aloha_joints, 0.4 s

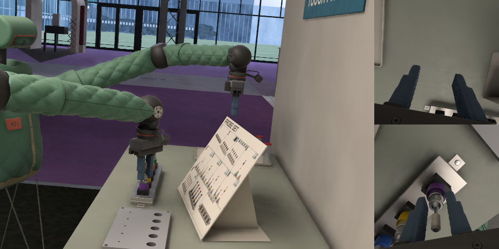R joints 111 40 -108 111 -77 80 -97, 714 -116 925, 0 0 -100, -26 -97 0, 26. L joints 121 43 -111 82 111 -93 53, 873 329 1092, 0 0 -100, 30 -95 0, 46. Torso joints 513. Base. Camera 1301 -1466 1375, -32 93 -19, 94 34 8
[2.107, 0.758, -1.943, 1.438, 1.941, -1.627, 0.927, 0.42, 1.941, 0.695, -1.880, 1.943, -1.337, 1.404, -1.694, 0.24, 0.513, 0.000, 0.000, 0.000]

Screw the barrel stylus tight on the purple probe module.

[2.107, 0.758, -1.943, 1.438, 1.941, -1.627, 0.927, 0.42, 1.945, 0.694, -1.883, 1.943, -1.333, 1.404, -1.639, 0.00, 0.513, 0.000, 0.000, 0.000]
